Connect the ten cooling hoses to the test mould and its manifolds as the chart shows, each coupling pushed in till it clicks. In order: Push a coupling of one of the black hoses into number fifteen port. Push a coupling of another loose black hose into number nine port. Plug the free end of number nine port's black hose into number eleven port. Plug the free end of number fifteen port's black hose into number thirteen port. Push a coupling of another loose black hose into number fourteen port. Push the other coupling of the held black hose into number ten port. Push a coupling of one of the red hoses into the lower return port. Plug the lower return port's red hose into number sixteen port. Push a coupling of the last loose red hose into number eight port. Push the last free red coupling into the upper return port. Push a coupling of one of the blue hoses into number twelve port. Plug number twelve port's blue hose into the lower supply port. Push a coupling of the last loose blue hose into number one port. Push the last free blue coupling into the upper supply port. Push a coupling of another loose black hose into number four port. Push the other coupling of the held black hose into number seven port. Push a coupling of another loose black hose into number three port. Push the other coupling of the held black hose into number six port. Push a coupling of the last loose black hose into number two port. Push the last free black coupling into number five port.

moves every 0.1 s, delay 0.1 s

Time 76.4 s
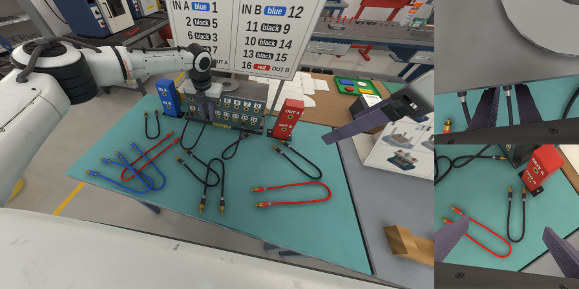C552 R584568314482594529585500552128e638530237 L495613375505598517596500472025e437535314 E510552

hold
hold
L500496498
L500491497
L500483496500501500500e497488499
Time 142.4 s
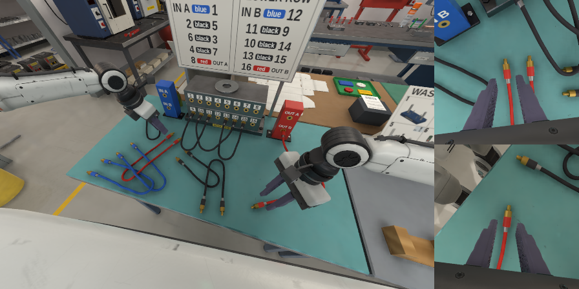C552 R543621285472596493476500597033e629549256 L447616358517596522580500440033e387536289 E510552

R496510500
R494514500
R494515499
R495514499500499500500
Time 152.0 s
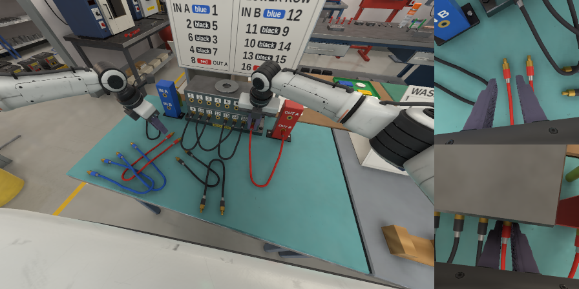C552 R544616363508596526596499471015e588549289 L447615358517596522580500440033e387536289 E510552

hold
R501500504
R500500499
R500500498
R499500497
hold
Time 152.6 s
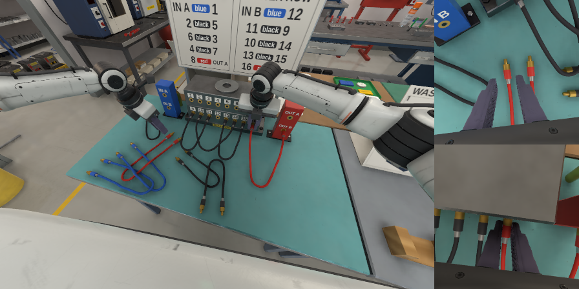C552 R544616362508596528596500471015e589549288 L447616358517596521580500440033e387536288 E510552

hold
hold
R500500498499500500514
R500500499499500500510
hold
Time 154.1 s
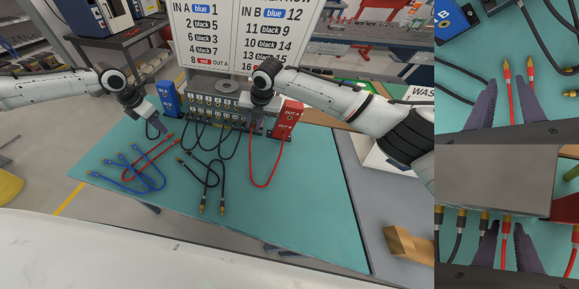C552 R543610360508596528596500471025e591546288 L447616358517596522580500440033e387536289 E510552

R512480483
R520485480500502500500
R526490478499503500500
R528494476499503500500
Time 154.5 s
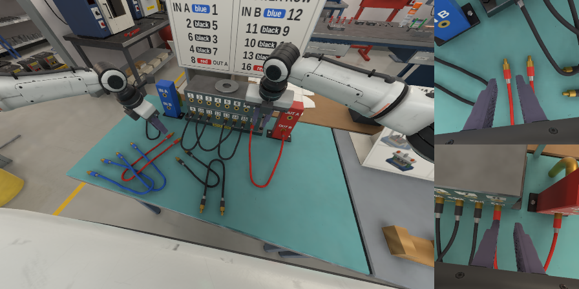C552 R550602352509596528595500469025e602543283 L447616358517596522580500439033e387536289 E510552

R529495475499503500504e530496481
R530496475499503500500
R530495476499503500500
R529495476499503500500
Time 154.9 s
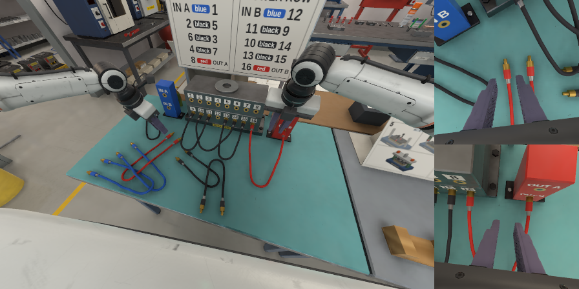C552 R563600341510596527594500465028e615542274 L447616358517596522580500439033e387536289 E510552

R529495475500503500500
R530495474500504500500
R530495474499504500500
R530494475499503500500e521495471
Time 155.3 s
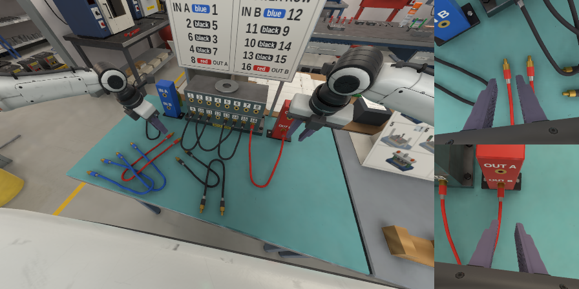C552 R576597330511596527592501460029e626542262 L447616358517596522580500439033e387536289 E510552

R530494475499503499504
R527495477
R522497481499502500500
R514497488499502500497
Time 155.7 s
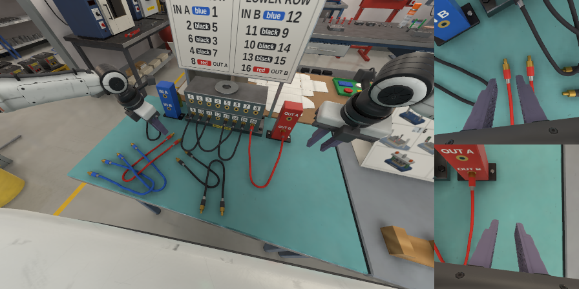C552 R588596320512596526590500457033e634541249 L447617358517596521580500440033e387537289 E510552

R508498493
L500500500
hold
R500500500
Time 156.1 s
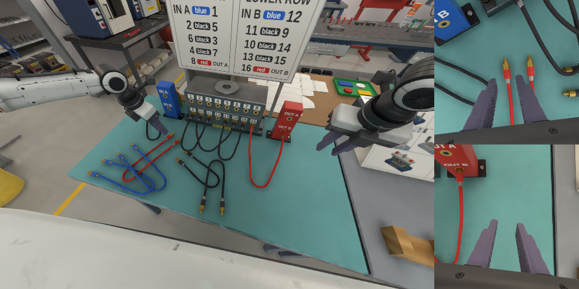C552 R591595317513596526590500456030e635541247 L447617358517596522580500440033e387537289 E510552

hold
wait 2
L500502501
L501505501
L502511502
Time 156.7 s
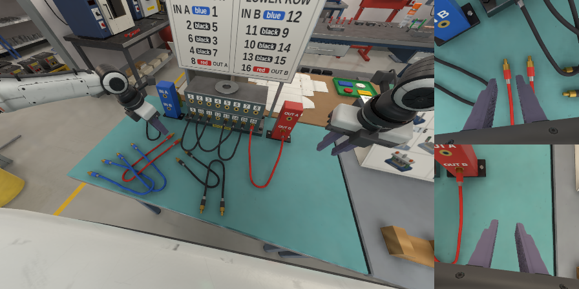C552 R591595317513596525590500456030e635541247 L447618358517596522580500440033e387537289 E510552

L503515502
L504518503
L505519504500501500500
L504519504
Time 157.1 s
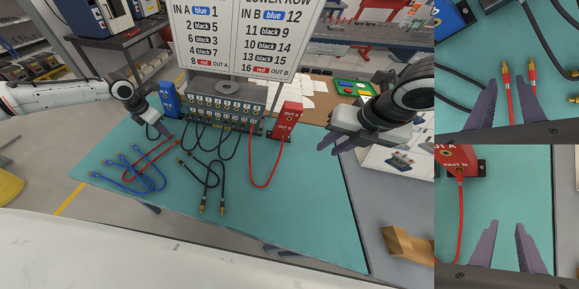C552 R591595317513596525590500456030e635541247 L449625359517596521579500439033e389540292 E510552

L502516504
L501511503
L501506502
L501503500
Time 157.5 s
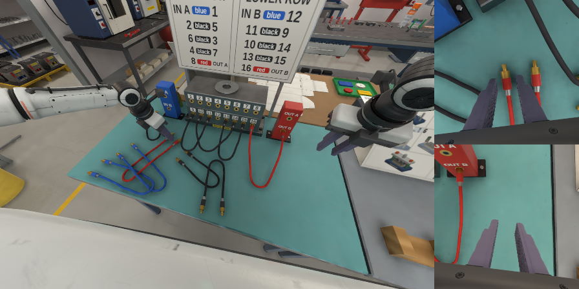C552 R591595317513596525590500456030e635541247 L449631361517596521579500439033e391542293 E510552

L500502500
L501502501
L501503501
hold
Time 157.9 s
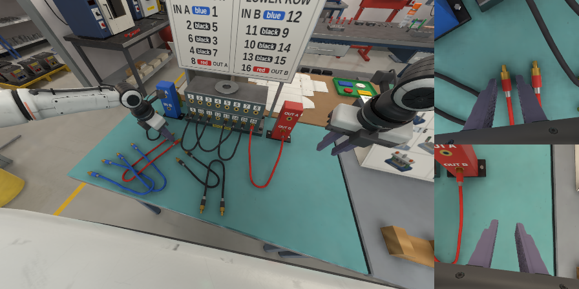C552 R591595317513596525590500456030e635541247 L450632361517596521579500439033e392542294 E510552

hold
hold
L500501500500500500467
hold
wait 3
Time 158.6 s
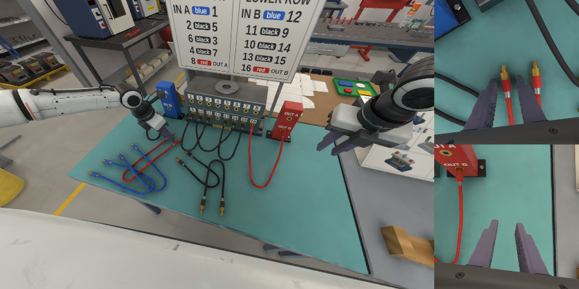C552 R591595317513596525590500456030e635541247 L450632361517596521579500439015e392542294 E510552

L500501500
hold
hold
hold
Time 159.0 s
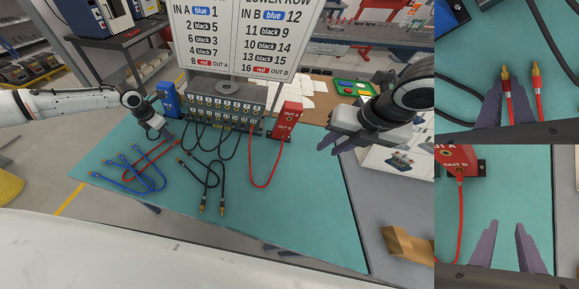C552 R591595317513596525590500456030e635541247 L450632361517596521579500439015e392542294 E510552

hold
hold
hold
hold
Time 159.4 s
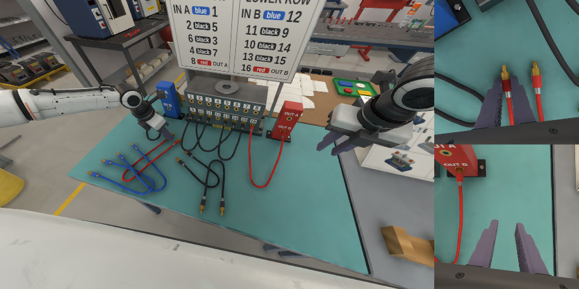C552 R591595317513596525590500456030e635541247 L450632361517596521579500439015e392542294 E510552

hold
hold
hold
L501499503500499500500
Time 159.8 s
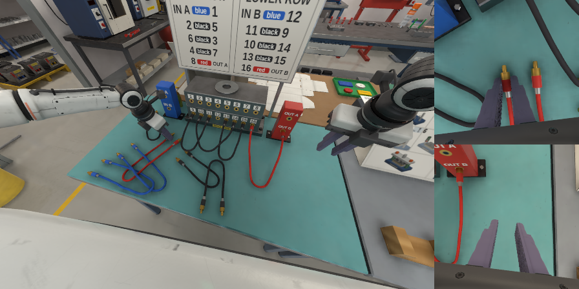C552 R591595317513596525590500456030e635541247 L450632361517596521579500439015e392542294 E510552

L503497506500498500500
L506493511500497499500
L509489514501496500500
L510485517501495500500
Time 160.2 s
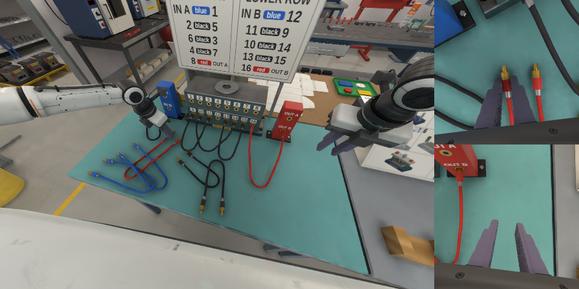C552 R591595317513596525590500456030e635541247 L452629365516596522582500442015e394542296 E510552

L510482518501495500500e512492510
L507479514501496499500
L504476508502497499500
L501473502503499498500
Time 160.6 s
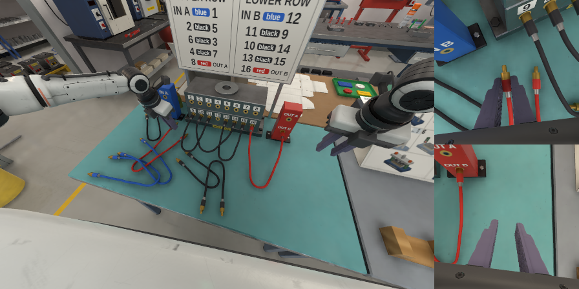C552 R591596317513596525590500456030e635541247 L455621371515596525585500448015e397539299 E510552

L500471499504500498500
L499470498504500498500
L498471498503500498500e491489492
L498470499503500498500
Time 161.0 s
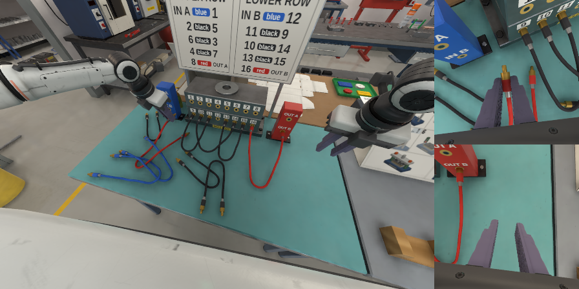C552 R591596317513596525590500456030e635541247 L455608370518593531585500448015e393535295 E510552

L498470500503500498500
L498470499503500497500
L498470498503500498500
L497469499503500498500
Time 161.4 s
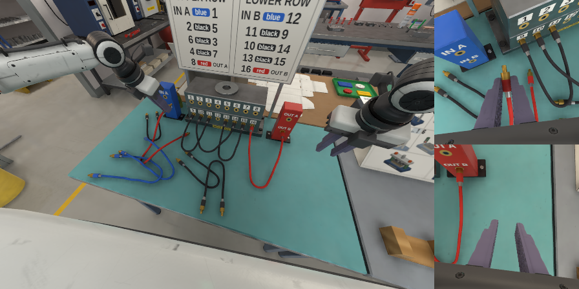C552 R591596317513596525590500456030e635541247 L454595370521591536585500448015e389532291 E510552

L498470498503500498500
L498470499503500498500
L498472498503500498500e495491492
L497473499503500498500
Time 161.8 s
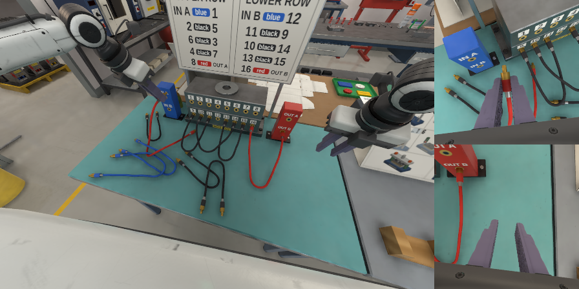C552 R591596317513596525590500456030e635541247 L453581369524588540585500448015e386529287 E510552

L497477499503500498500
L499484499
L500491499
L500496500500500500500
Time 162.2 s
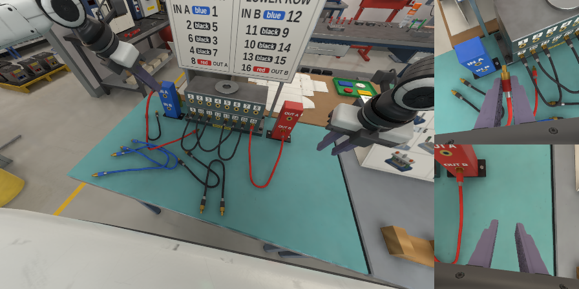C552 R591595317513596525590500456030e635541247 L452573369526587542585500448015e385527286 E510552

hold
hold
hold
hold
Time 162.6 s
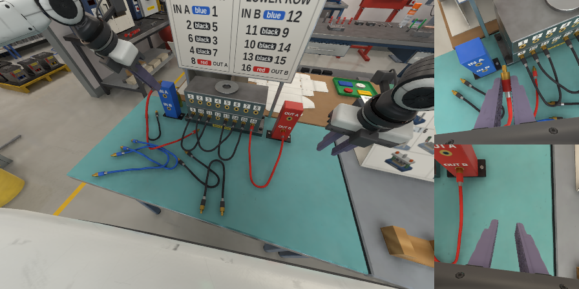C552 R591595317513596525590500456030e635541247 L452573369526587542585500448015e385527285 E510552

hold
hold
hold
hold
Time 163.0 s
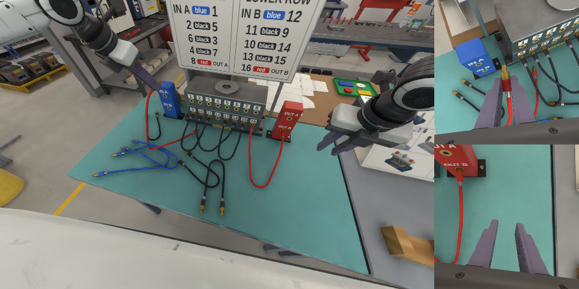C552 R591595317513596525590500456030e635541247 L452573369526587542585500448015e385527285 E510552

hold
L498500499500501500500
L495500499
L490502498500503500500
L486503498500504500500
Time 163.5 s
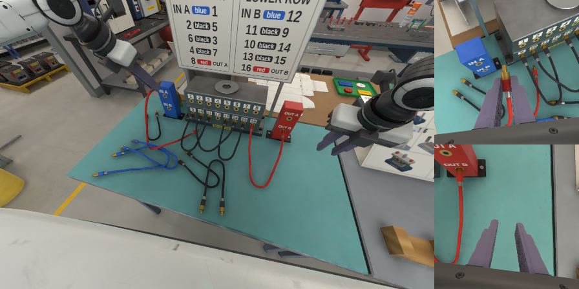C552 R591595317513596525590500456030e635541247 L450573369527587542585500447015e384528284 E510552

L482504498500505500500
L479505497500506500500
L478505497500506500500
L479505498500505500500
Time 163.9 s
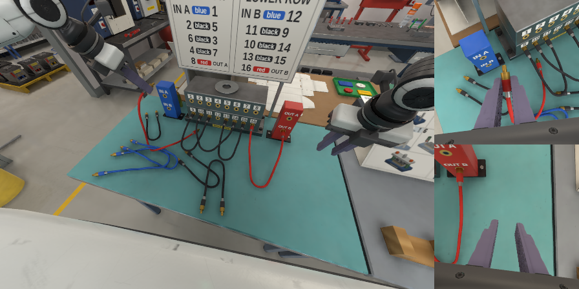C552 R591595317513596525590500456030e635541247 L442575368530586540580500440015e380530279 E510552

L479505498500505501500
L478504497500506501500
L480503497500505500500
L483503498499504500500
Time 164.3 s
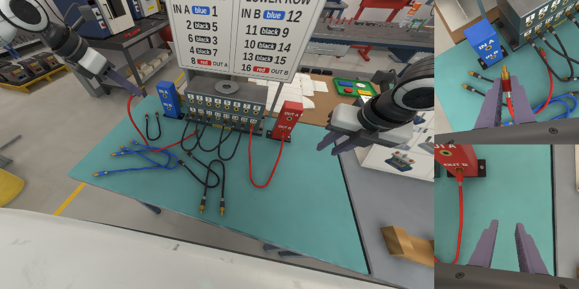C552 R591595317513596525590500456030e635541247 L433577367533587537574500433015e377532275 E510552

L489503498499503500500
L494502499500502500500
L497500500
hold
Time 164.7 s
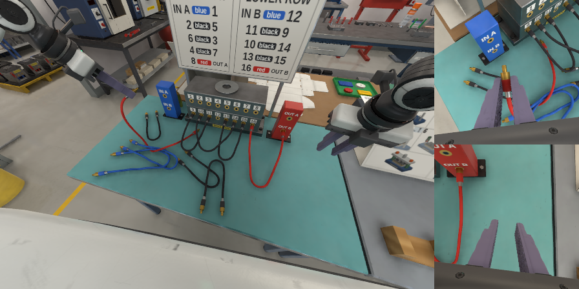C552 R591595317513596525590500456030e635541247 L428578366535587536572500430015e377533274 E510552

hold
hold
L498501500500498501500
L496503500499496501500
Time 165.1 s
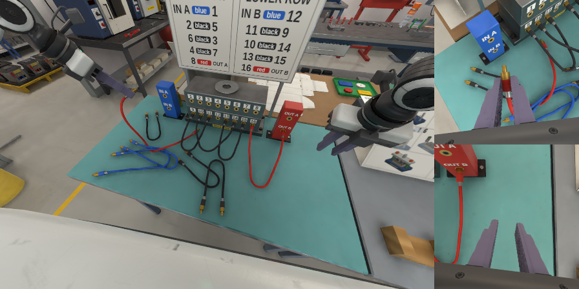C552 R591595317513596525590500456030e635541247 L428578366535587536572500430015e376533274 E510552

L492506500499492501500
L488509500499488501500
L486510500498486501500
L484511500498484501500
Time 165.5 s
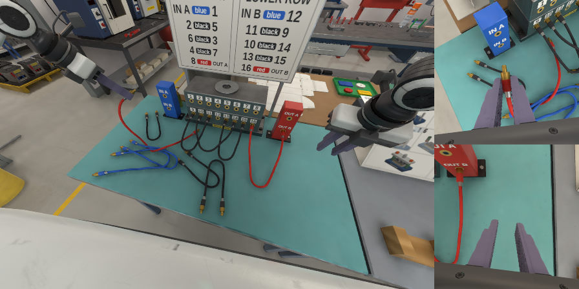C552 R591595317513596525590500456030e635541247 L424581366528588539581500441015e375533272 E510552

L484511499498483502500
L483511498497483502500
L483511498497483501500
L483512499497483501500e499498497
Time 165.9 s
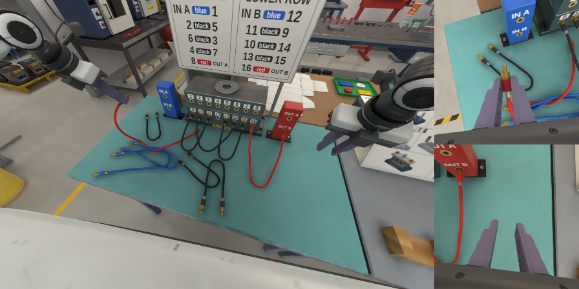C552 R591595317513596525590500456030e635541247 L417586366516590541593500464015e375534270 E510552

L483511499497483501500
L484510500498483501500
L483512499497483501500
L483512499497483500500
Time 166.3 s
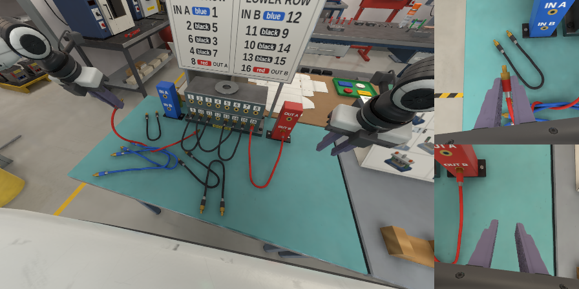C552 R591596317513596525590500456030e635541247 L410591365504591540599500490015e375534271 E510552

L483512499497483500500
L483512498498483500500
L483511499498483500500
L482511499497483500500
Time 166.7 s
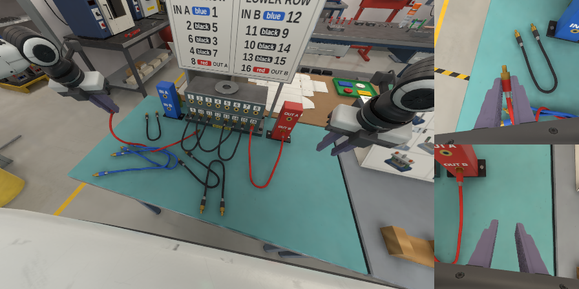C552 R591596317513596525590500456030e635541247 L402596365494593536599500516015e375535272 E510552

L481510500497483500500
L480509500498483499500
L479508501499484499500
L478507501499483500500
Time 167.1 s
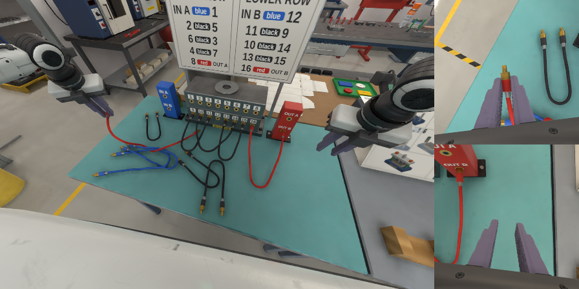C552 R591596317513596525590500456030e635541247 L394601365487594530591500541015e377535274 E510552

L478507501499483500500e504497506
L479508501499483499500
L479507500499483499500
L479507499499483500500
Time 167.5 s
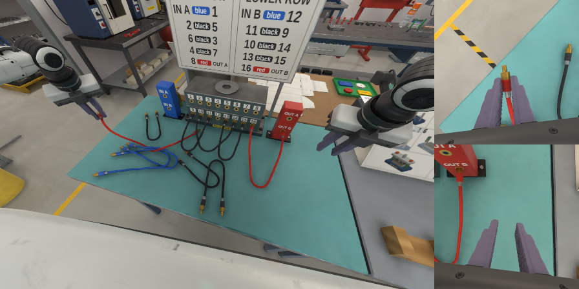C552 R591595317513596525590500456030e635541247 L384604365481595524577500563015e378535277 E510552

L480506500499485500500
L483505500499488499500
L488503500500491499500
L493502500500494500500
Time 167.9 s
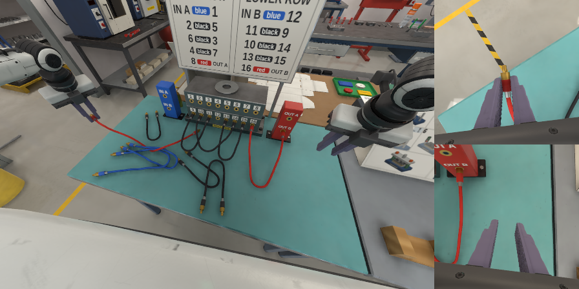C552 R591595317513596525590500456030e635541247 L376606365477596518562500578015e380535279 E510552

L497501500
hold
hold
hold
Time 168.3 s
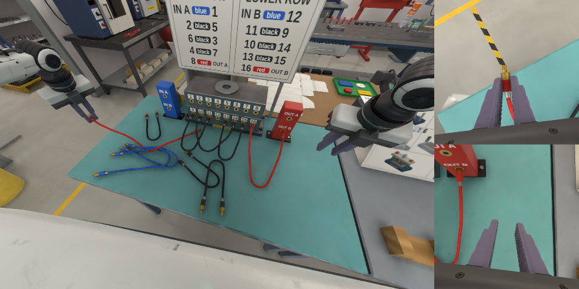C552 R591595317513596525590500456030e635541247 L375607365477596517559500581015e380535280 E510552

hold
hold
hold
L498500501500499500500
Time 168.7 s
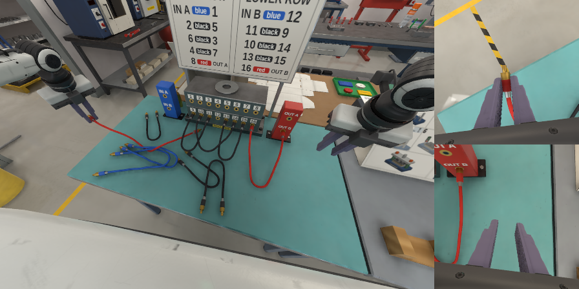C552 R591595317513596525590500456030e635541247 L375607365477596517559500580015e380535280 E510552

L494500501500498501500
L490501501501497501500
L486502501501496501500
L482502502501494502500
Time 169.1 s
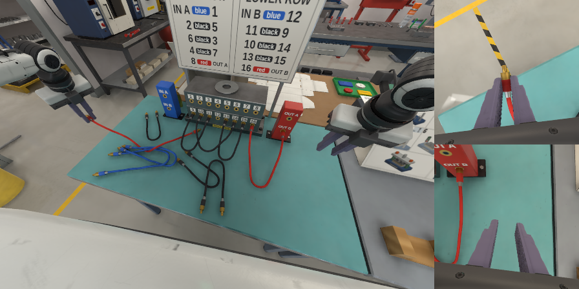C552 R591595317513596525590500456030e635541247 L371607366475595517556500583015e380536280 E510552

L480502503501493502500
L480502502502493502500
L480502502502494503500
L479502501501494503500
